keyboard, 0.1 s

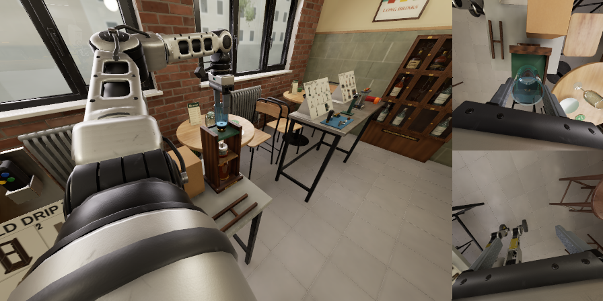R 397 263 -208, 0 100 0, 50 0 -87, 110. L -18 205 573, 1 100 -1, -48 1 88, 58. Base. Head 60 35. Camera 589, 0 58 82, 100 0 0

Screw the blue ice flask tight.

L> e12 x4
